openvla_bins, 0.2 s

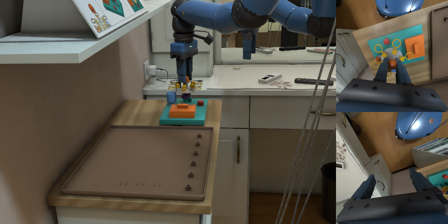R 309 -223 1509, 5 94 34, -35 34 -87, 94. L 57 -116 1344, 4 94 35, -58 31 -76, 25. Base. Camera 481, -5 -94 -34

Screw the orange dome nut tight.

128 128 128 128 128 128 255 128 128 128 132 212 158 63 128 128 128
